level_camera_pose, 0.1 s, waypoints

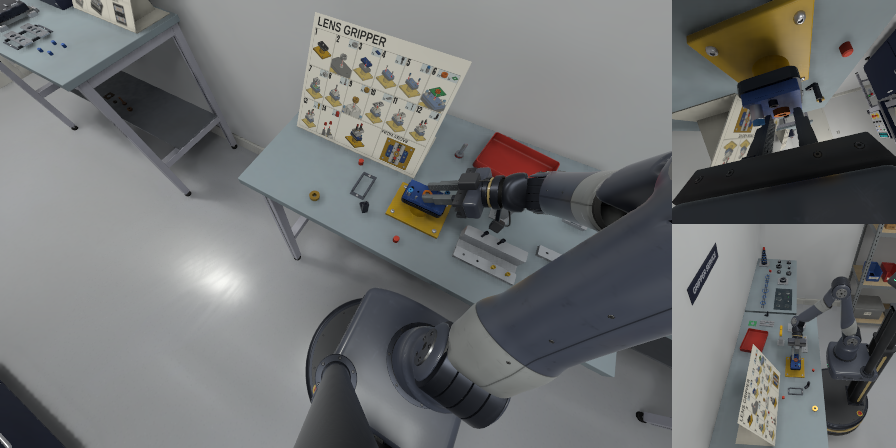R 234 519 338, -69 61 40, -50 0 -86, 30. Base. Head 30 64. Camera 611, 0 90 44, 100 0 0
R558630334431561540450500414030 B500500500 E500500

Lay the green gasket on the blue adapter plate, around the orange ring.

R558620335432561541449500414030 B500499500 E499500
